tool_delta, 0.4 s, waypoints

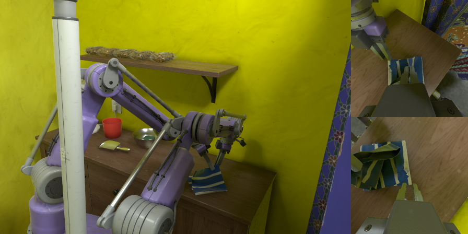R 210 663 1140, -27 96 0, -1 0 100, 17. L 170 604 1037, 48 87 11, 22 0 -97, 3. Camera 1508, 1 34 94, 100 -2 0

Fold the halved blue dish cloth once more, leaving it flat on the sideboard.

R529494520507498477500 L500500500500500500501
